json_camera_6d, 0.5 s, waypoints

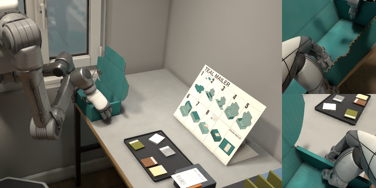R -164 88 1839, 14 55 82, 61 61 -51, 6, tips 16 35 132, 25 57 136, 6 57 134, -11 57 129. L -301 37 1943, -15 91 40, -96 -4 -27, 47, tips 12 -11 134, 24 -72 134, 6 -77 132, -12 -77 130. Base. Camera 1775, 8 -87 -50
{"right": {"position": [-0.164, 0.088, 1.839], "rotation": [0.783, -0.572, 0.245, 0.606, 0.611, -0.510], "gripper": 0.006, "thumb": [0.016, 0.035, 0.132], "index": [0.025, 0.057, 0.136], "middle": [0.006, 0.057, 0.134], "ring": [-0.011, 0.057, 0.129]}, "left": {"position": [-0.301, 0.037, 1.943], "rotation": [0.229, 0.423, -0.877, -0.961, -0.044, -0.272], "gripper": 0.047, "thumb": [0.012, -0.011, 0.134], "index": [0.024, -0.072, 0.134], "middle": [0.006, -0.077, 0.132], "ring": [-0.012, -0.077, 0.130]}, "base": [0.000, 0.000, 0.000]}

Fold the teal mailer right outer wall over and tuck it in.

{"right": {"position": [-0.167, 0.086, 1.843], "rotation": [0.778, -0.576, 0.249, 0.613, 0.612, -0.499], "gripper": 0.000, "thumb": [0.007, 0.048, 0.127], "index": [0.021, 0.036, 0.126], "middle": [0.006, 0.050, 0.130], "ring": [-0.011, 0.057, 0.130]}, "left": {"position": [-0.315, 0.053, 1.943], "rotation": [0.269, 0.385, -0.883, -0.939, -0.098, -0.329], "gripper": 0.056, "thumb": [0.013, -0.015, 0.134], "index": [0.024, -0.086, 0.136], "middle": [0.006, -0.085, 0.135], "ring": [-0.012, -0.086, 0.131]}, "base": [0.000, 0.000, 0.000]}
